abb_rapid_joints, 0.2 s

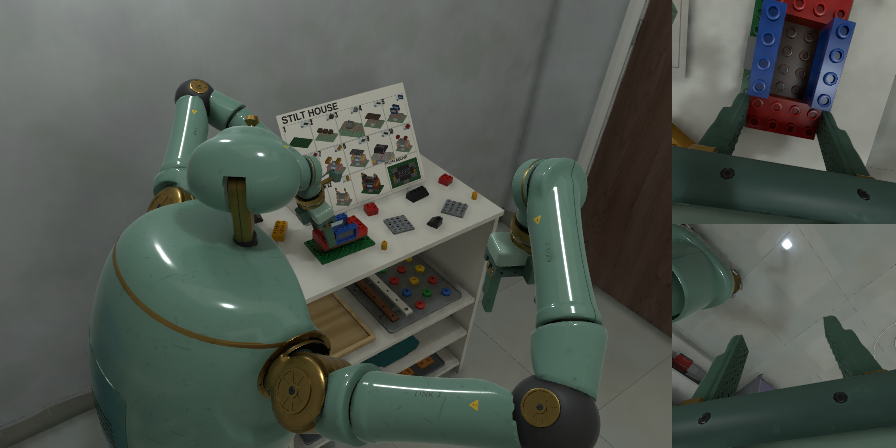R joints 155 57 -101 104 -115 144 -68, 459 -301 318, 0 0 -100, 87 -49 0, 73. L joints -30 124 37 131 98 -66 86, 491 269 53, 28 -1 -96, -6 -100 -1, 63. Torso joints 146. Base. Camera -118 -631 926, 46 64 -61, 82 -57 2
T_ROB_R: MoveAbsJ [155.4,57.0,-100.9,103.8,-115.1,144.5,-67.6], vmax, fine, tool0;
T_ROB_R: g_MoveTo 72.9;
T_ROB_L: MoveAbsJ [-29.5,124.0,36.8,131.5,97.7,-66.4,86.3], vmax, fine, tool0;
T_ROB_L: g_MoveTo 63.1;
Set_torso [145.9];
Set_base [0.0,0.0,0.0];

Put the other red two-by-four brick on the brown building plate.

T_ROB_R: MoveAbsJ [155.5,56.8,-100.9,103.5,-115.1,144.5,-67.7], vmax, fine, tool0;
T_ROB_L: MoveAbsJ [-31.0,124.2,36.5,130.9,96.4,-65.3,86.3], vmax, fine, tool0;
T_ROB_L: g_MoveTo 53.0;
Set_base [0.0,-0.2,0.0];
